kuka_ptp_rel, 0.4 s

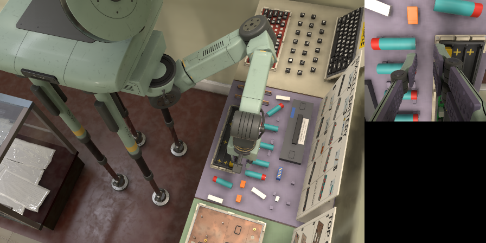R joints -38 111 68 118 60 99 3, 554 -173 878, -3 0 -100, -100 0 3, 22. Torso joints 495. Camera 655 -615 1991, -26 41 -87, 94 32 -12

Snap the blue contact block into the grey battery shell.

PTP_REL {A1 3.36, A2 -1.53, A3 5.36, A4 -15.24, A5 6.77, A6 2.53, A7 13.18}
GRIP(22.0)
